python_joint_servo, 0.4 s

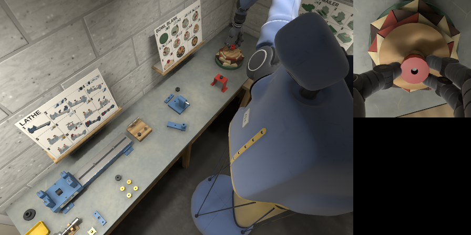R joints 31 117 -101 92 -22 21 -134, 54 -1003 994, 0 0 -100, -87 -50 0, 31, tips 0 -26 175, 15 29 178, -15 27 177. Torso joints 911. Base. Camera 370 380 2106, 4 -53 -84, -100 -8 0
arm.servo_j([0.541, 2.047, -1.768, 1.605, -0.389, 0.368, -2.337])
arm.gripper.move(0.031)
arm.move_thumb(0.000, -0.026, 0.175)
arm.move_index(0.015, 0.029, 0.178)
arm.move_middle(-0.015, 0.027, 0.177)
torso.move(0.911)
base.move(0.000, 0.000, 0.000)

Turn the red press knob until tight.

arm.servo_j([0.738, 2.062, -1.814, 1.585, -0.553, 0.341, -1.629])
arm.gripper.move(0.016)
arm.move_thumb(0.000, -0.006, 0.167)
arm.move_index(0.015, 0.007, 0.171)
arm.move_middle(-0.015, 0.010, 0.172)
